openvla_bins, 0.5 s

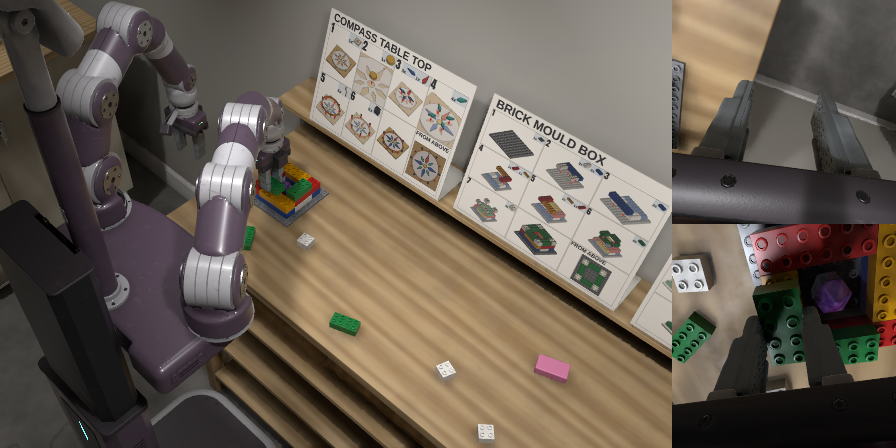R -161 -107 1907, -2 67 74, 66 -55 51, 30. L -365 -190 1920, -2 67 74, -85 -41 34, 48. Base. Camera 1448, 2 -66 -75

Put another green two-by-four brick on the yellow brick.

127 132 134 129 126 128 56 128 128 128 128 128 128 132 128 128 128
